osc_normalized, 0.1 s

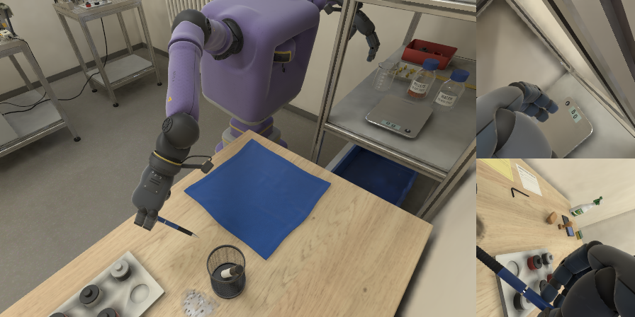R 402 -824 1061, -32 -25 -91, 46 -89 9, 4, tips 16 20 106, 26 40 100, 7 40 100. L 469 -47 1176, 0 0 -100, -100 0 0, 83, tips 17 11 104, 26 -92 107, 7 -92 107. Camera 771 -931 1553, -49 52 -70, 74 67 -3

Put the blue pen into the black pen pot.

[0.047, 0.012, 0.074, -0.063, 0.046, 0.068, 1.00, 0.000, 0.000, 0.000, 0.000, 0.000, 0.000, 0.000, 0.000, 0.000, 0.000, 0.000, 0.000, 0.000, 0.000, 0.000, -1.00, 0.000, 0.000, 0.000, 0.000, 0.000, 0.000, 0.000, 0.000, 0.000]
